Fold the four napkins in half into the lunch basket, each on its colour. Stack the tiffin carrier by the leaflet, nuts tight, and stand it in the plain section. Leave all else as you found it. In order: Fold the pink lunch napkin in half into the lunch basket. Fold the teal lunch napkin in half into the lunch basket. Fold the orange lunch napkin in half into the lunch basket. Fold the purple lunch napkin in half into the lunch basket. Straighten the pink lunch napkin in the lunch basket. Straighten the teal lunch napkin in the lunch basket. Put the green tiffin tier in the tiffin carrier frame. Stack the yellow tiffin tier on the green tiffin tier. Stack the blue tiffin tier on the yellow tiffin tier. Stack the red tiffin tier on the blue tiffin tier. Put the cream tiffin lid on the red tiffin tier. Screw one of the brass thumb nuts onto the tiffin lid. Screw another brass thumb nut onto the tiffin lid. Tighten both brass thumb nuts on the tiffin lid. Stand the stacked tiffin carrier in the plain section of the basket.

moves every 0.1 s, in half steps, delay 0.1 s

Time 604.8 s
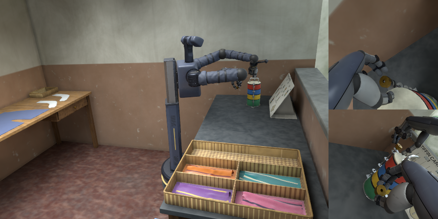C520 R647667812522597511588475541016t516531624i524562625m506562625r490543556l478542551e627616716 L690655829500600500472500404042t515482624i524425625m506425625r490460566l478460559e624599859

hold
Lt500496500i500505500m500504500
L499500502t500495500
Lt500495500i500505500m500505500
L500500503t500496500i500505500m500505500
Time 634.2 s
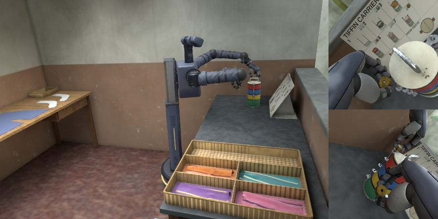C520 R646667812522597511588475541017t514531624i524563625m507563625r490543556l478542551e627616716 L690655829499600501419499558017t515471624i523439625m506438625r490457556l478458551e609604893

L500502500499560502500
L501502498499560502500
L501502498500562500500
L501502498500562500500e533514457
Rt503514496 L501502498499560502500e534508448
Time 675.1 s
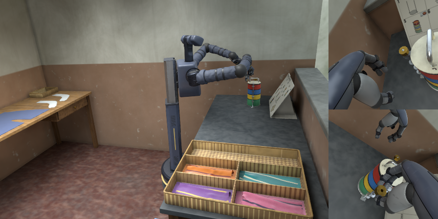C520 R662645792500600501544499590016t515531624i523562625m506562625r490543556l478542551e621605697 L672650844507600500401506485042t515482624i524425625m507425625r490460566l479461559e593589902

R523494502499486502500 L470514497501536496500e467542538
R525500506500488500500 L473520490498534496500
R527500508500490500500 L477522488498532496500
R528502506501490498500 L477520488498532493500
R528500509501490498500 L475520484498532493500
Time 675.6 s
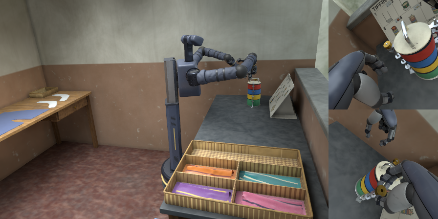C520 R669644793499600500532500595016t515531624i523562625m506562625r490543556l478542551e623607702 L665654843511599497402511517042t515482624i524425625m507425625r490460566l479461559e585598911

R526502509503490500500 L474520485498532496500
R527500510501488498500 L474520485498532496500
R530500507500488500500 L474520485496532495500
R530502507500490500500i499487495m500493498 L474520485496532495500
R527504508501490498500 L475520486496532495500
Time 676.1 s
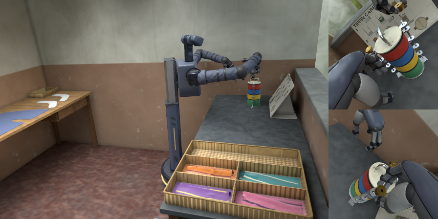C520 R677644796499600501522499598016t515531624i523562625m506562625r490543556l478542551e626610710 L658660839514599492412517545042t515482624i524425625m507425625r490460566l479461559e579603915

R518508506 L476520479496534495500e490522507
R511514506e502504511 L476518472496536495500
R505518506e503502510 L477518470495538496500
R505516504 L479518474495536496500
R503510502 L486512485495522496500
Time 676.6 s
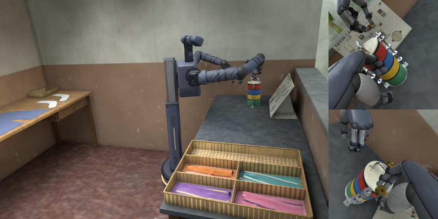C520 R681647798500600502517498599016t514531624i525562624m506563625r490543556l478542551e627612715 L651665832515598484432522570042t515482624i524425625m507425625r490460566l479461559e577608917

hold
hold
hold
hold
R494502498502500501500t505520494m500492497
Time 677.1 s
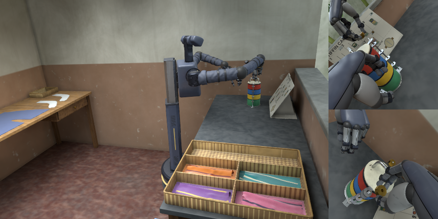C520 R681649798500600502517498598016t514531624i525562624m506563625r490543556l478542551e627613716 L650666830515597480440525576042t515482624i524425625m507425625r490460566l479461559e577609917

R490502497503500500500
R485502496 L498500499
R485502496503500500500 L498500499
R491504498
R496504499
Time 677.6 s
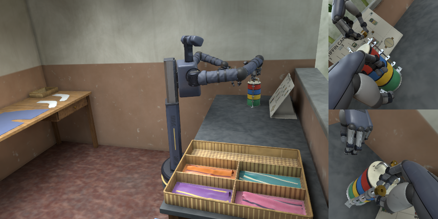C520 R679649797500600504517496598016t515531624i525562624m507562625r490543556l478542551e627613712 L650666830515597480440525576042t515482624i524425625m507425625r490460566l479461559e577609917

hold
R497502500
hold
R497500500
hold
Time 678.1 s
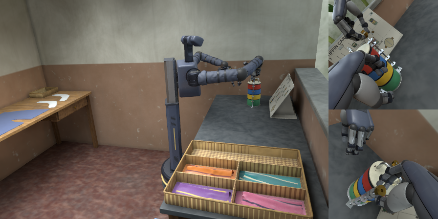C520 R678650797500600504517496598016t515531624i525562624m507562625r490543556l478542551e627614711 L650667830515597480440525576042t515482624i524425625m507425625r490460566l479461559e577609917

hold
R500500500496500499500
R500502503492500501500
hold
hold
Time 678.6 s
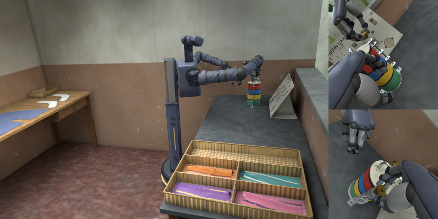C520 R678651798499600500517500598016t515531624i525562624m507562625r490543556l478542551e627613713 L650667830515597480440525576042t515482624i524425625m507425625r490460566l479461559e577609917

hold
Rt504521493
hold
hold
hold
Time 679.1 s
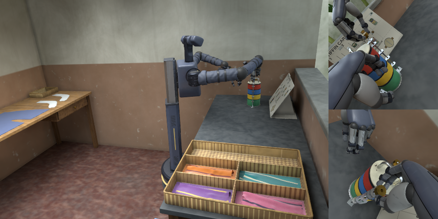C520 R678651798499600500517500598016t515531624i525562625m506562625r490543556l478542551e627613713 L650667830515597480440525576042t515482624i524425625m507425625r490460566l479461559e577609917

R500502500
hold
R500504500
R500504500
R500504500
R500504500
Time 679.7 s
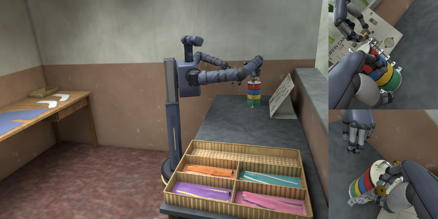C520 R678651798499600500517500598016t516531624i525562625m506562625r490543556l478542551e627614713 L650667830515597480440525576042t515482624i524425625m507425625r490460566l479461559e577609917

R498504499
hold
R498502499
hold
hold
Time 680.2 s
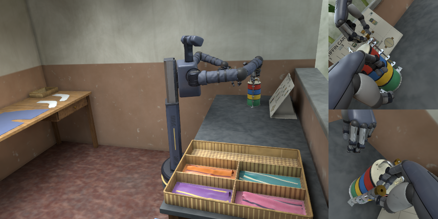C520 R678652798499600500517500598016t516531624i525562625m506562625r490543556l478542551e627614713 L650667830515597480440525576042t515482624i524425625m507425625r490460566l479461559e577609917

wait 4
R498498499
hold
hold
R498500499
R498502499
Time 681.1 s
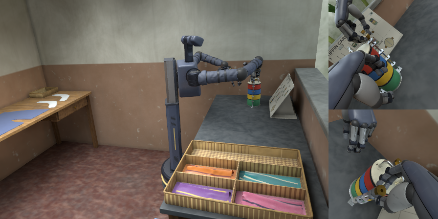C520 R678653798499600500517500598016t516531624i525562625m506562625r490543556l478542551e627614713 L650667830515597480440525576042t515482624i524425625m507425625r490460566l479461559e577609917

R497504500
hold
R498504499
R498504499
R498504499t505521493i496488496
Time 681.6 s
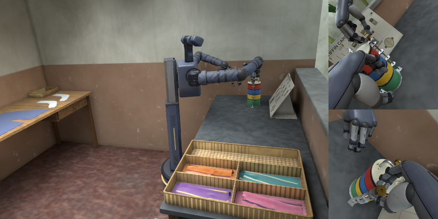C520 R678653798499600500517500598016t515531624i525562625m506562625r490543556l478542551e627615713 L650667830515597480440525576042t515482624i524425625m507425625r490460566l479461559e577609917

R498504499
hold
hold
hold
R498502499t502520492m500492496
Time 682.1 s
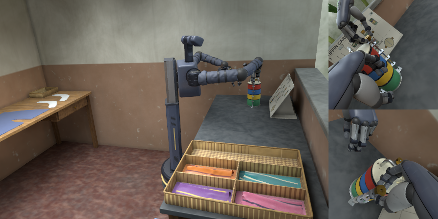C520 R678654798499600500517500598016t517531624i523563625m506562625r490543556l478542551e627615713 L650667830515597480440525576042t515482624i524425625m507425625r490460566l479461559e577609917

hold
R498502499
R498504499
hold
R498504499
